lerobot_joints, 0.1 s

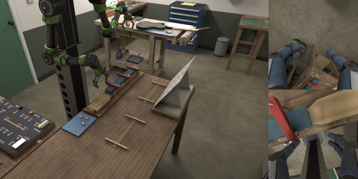R joints -7 -23 126 38 -88 113, 327 -122 980, 0 0 -100, -21 -98 0, 76, tips 0 -45 146, 12 48 147, -12 48 146. L joints 98 19 110 39 -108 131, 79 700 1147, 0 0 -100, 87 50 0, 71, tips 0 45 145, 12 -43 146, -12 -44 146. Torso joints 782. Base. Camera 1129 -1088 1787, -39 72 -57, 88 48 2
{"right_j1.pos": -6.8, "right_j2.pos": -22.6, "right_j3.pos": 125.6, "right_j4.pos": 37.6, "right_j5.pos": -88.3, "right_j6.pos": 112.7, "right_grip.pos": 60, "right_thumb_x.pos": 0.0, "right_thumb_y.pos": -45.4, "right_thumb_z.pos": 145.9, "right_index_x.pos": 11.5, "right_index_y.pos": 47.8, "right_index_z.pos": 146.7, "right_middle_x.pos": -11.5, "right_middle_y.pos": 48.1, "right_middle_z.pos": 146.4, "left_j1.pos": 98.1, "left_j2.pos": 19.2, "left_j3.pos": 110.5, "left_j4.pos": 38.7, "left_j5.pos": -107.6, "left_j6.pos": 131.1, "left_grip.pos": 57, "left_thumb_x.pos": 0.0, "left_thumb_y.pos": 45.1, "left_thumb_z.pos": 145.4, "left_index_x.pos": 11.5, "left_index_y.pos": -43.1, "left_index_z.pos": 146.2, "left_middle_x.pos": -11.5, "left_middle_y.pos": -43.8, "left_middle_z.pos": 146.3, "t1.pos": 781.7, "forward.pos": 0.0, "left.pos": 0.0, "turn_left.pos": 0.0}

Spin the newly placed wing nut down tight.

{"right_j1.pos": -7.6, "right_j2.pos": -23.6, "right_j3.pos": 126.3, "right_j4.pos": 37.5, "right_j5.pos": -87.7, "right_j6.pos": 112.9, "right_grip.pos": 61, "right_thumb_x.pos": 0.0, "right_thumb_y.pos": -46.4, "right_thumb_z.pos": 145.9, "right_index_x.pos": 11.5, "right_index_y.pos": 47.7, "right_index_z.pos": 146.8, "right_middle_x.pos": -11.5, "right_middle_y.pos": 48.7, "right_middle_z.pos": 146.2, "left_j1.pos": 98.2, "left_j2.pos": 19.2, "left_j3.pos": 110.4, "left_j4.pos": 38.7, "left_j5.pos": -107.6, "left_j6.pos": 131.1, "left_grip.pos": 57, "left_thumb_x.pos": 0.0, "left_thumb_y.pos": 45.6, "left_thumb_z.pos": 144.9, "left_index_x.pos": 11.5, "left_index_y.pos": -43.5, "left_index_z.pos": 146.2, "left_middle_x.pos": -11.5, "left_middle_y.pos": -43.4, "left_middle_z.pos": 146.2, "t1.pos": 781.7, "forward.pos": -0.1, "left.pos": 0.2, "turn_left.pos": 0.0}
